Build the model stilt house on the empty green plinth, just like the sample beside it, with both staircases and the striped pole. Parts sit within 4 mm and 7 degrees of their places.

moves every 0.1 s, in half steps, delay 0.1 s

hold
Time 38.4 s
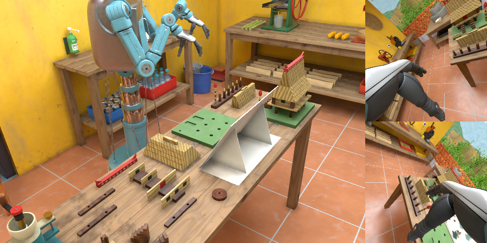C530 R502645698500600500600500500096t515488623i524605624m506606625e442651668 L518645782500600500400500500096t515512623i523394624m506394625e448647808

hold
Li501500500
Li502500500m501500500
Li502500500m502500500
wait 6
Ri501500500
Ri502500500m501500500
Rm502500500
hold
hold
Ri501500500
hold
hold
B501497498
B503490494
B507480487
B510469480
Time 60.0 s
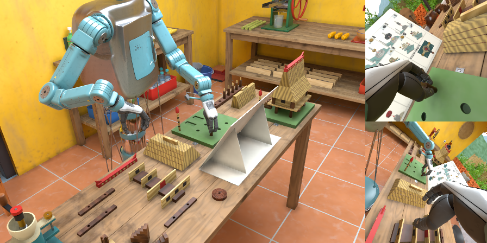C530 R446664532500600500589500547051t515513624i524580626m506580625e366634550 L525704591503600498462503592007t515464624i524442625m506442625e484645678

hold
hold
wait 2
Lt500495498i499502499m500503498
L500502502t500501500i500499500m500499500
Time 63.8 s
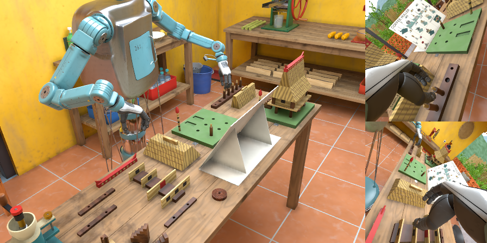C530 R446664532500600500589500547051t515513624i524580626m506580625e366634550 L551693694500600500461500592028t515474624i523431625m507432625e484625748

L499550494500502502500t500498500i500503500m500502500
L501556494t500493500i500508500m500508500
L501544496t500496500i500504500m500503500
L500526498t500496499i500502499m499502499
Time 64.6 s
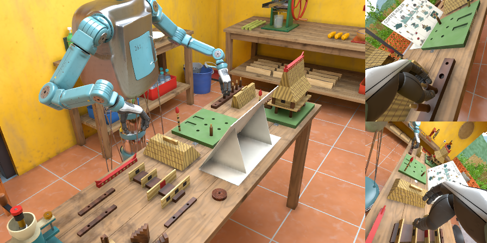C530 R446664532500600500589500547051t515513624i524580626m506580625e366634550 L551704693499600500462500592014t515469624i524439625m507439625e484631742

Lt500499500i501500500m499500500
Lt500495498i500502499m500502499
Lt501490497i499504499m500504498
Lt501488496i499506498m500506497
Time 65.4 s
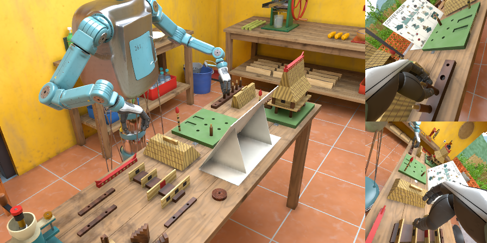C530 R446664532500600500589500547051t515513624i524580626m506580625e366634550 L551699692500600500462500592008t516464624i524442625m507441625e484628746

L460476418500500500500i498505498
L455488407
L454496403
L454496403
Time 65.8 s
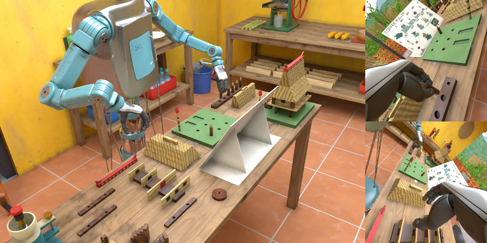C530 R446664532500600500589500546051t515513624i524580626m506580625e366634550 L542694675500600501462499592008t516465624i523442625m507441625e483631743

L454496403
L455496401
L456498401
L456500403
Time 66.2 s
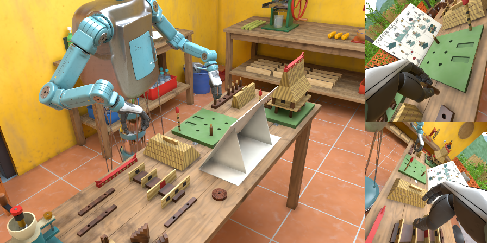C530 R446664532500600500589500547051t515513624i524580626m506580625e366634550 L533694655500600500462500592008t516465624i523442625m507441625e482639733

L454500403e486542430
L454498403
L456498401
L456498401
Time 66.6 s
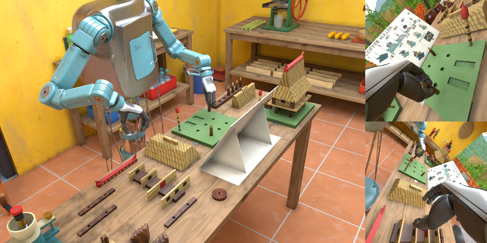C530 R446664532500600500589500547051t515513624i524580626m506580625e366634550 L523694635500600500462499592008t516465624i523442625m507441625e480647717

L456498401
L455498401
L457502407e491510425
L462510416e503500438
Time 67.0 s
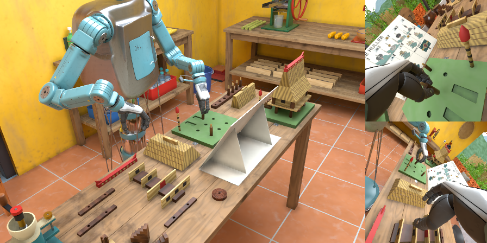C530 R446664532500600500589500547051t515513624i524580626m506580625e366634550 L514693614499600500462499592008t516465624i523442625m507441625e478650700

L474522441e502498456
L487530471e496502477
L494526491498500500500e493504495
L498514500e496502501
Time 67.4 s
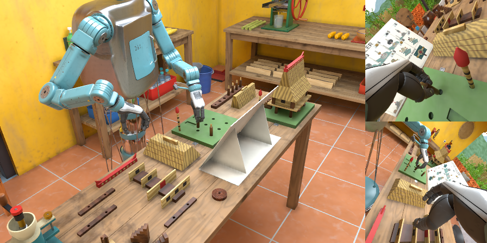C530 R446664532500600500589500546051t515513624i524580626m506580625e366634550 L509698604500600501462499592008t516465624i523442625m507441625e478650694

Le500500502
hold
Lt499490497
hold
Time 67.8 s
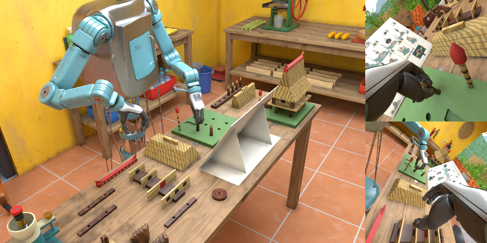C530 R446664532500600500589500547051t515513624i524580626m506580625e366634550 L509699603500600500462500592008t516465624i523442625m507441625e478650694

L500500502498500500500
L498500502494500499500
L498502502492500497500
L498502502494500497500
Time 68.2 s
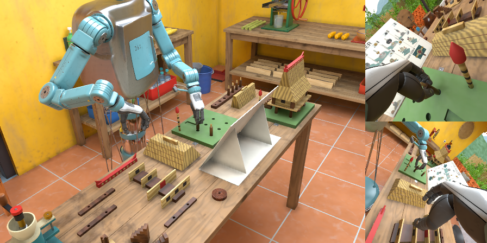C530 R446664532500600500589500547051t515513624i524580626m506580625e366634550 L509699603500600497462503592008t515465624i523442625m507441625e477651696

L500504500
L500506500
L500510500
L500512500
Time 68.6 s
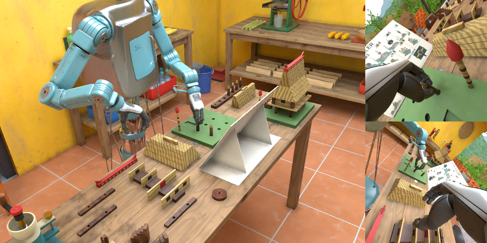C530 R446664532500600500589500547051t515513624i524580626m506580625e366634550 L509700604501600496462505592008t515465624i523442625m507441625e476651696

L500512500
L500512500
L500510502
L500510502
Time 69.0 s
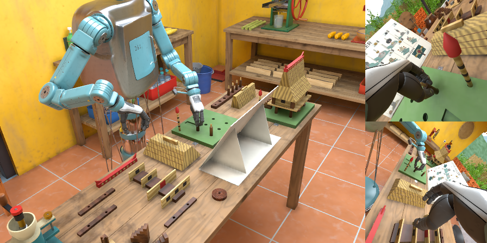C530 R446664532500600500589500547051t515513624i524580626m506580625e366634550 L509703604501600496462505592008t515465624i523442625m507441625e476651696

L500512500
L500512500
Lt501490497i500505498m499506497
L500500502
